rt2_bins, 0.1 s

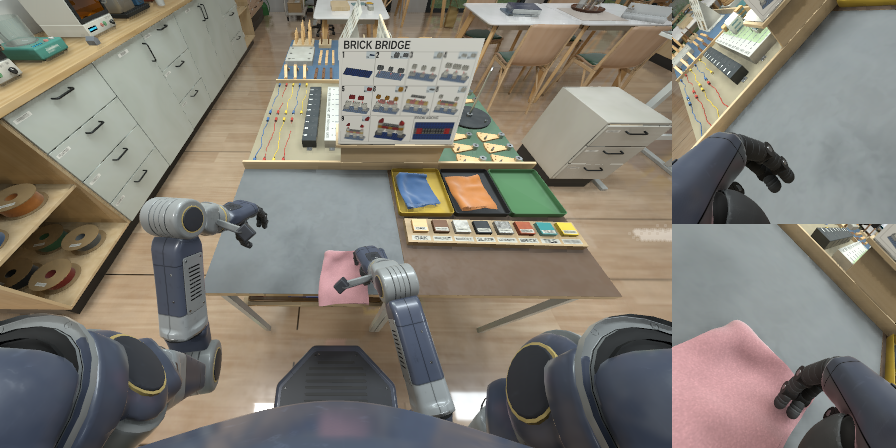R 376 -77 23, 2 1 -100, 98 19 2, 46, tips 15 16 124, 24 78 125, 6 77 125, -9 41 65, -21 39 58. L 429 216 146, 0 0 -100, -96 29 0, 50, tips 15 -14 124, 24 -80 126, 7 -80 126, -10 -41 66, -22 -39 59. Base. Head 0 54. Camera 105 1 644, 58 0 -81, 0 -100 0

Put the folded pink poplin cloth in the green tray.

0 129 128 133 128 128 128 71 128 122 128 128 134 128 128 134 128 128 128 128 128 128 128 128 128 128 128 128 128 121 128 128 128 128 128 128 128 128 128 128 128 128 128 128 128 128 128 128 128 128
